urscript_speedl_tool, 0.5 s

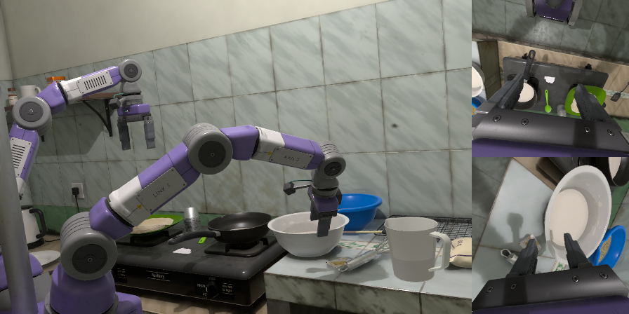R 187 344 1187, -7 85 53, -11 -53 84, 50. L -311 94 1382, 0 100 0, -84 0 54, 94. Camera 459, -1 12 99, 99 11 0

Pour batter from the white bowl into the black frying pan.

speedl(in_tool([-0.007, -0.011, 0.080, 0.07, -0.01, 0.00]), a=5) # right
rq_move(153) # right
speedl(in_tool([0.000, 0.000, 0.000, 0.00, 0.00, 0.00]), a=5) # left
rq_move(0) # left
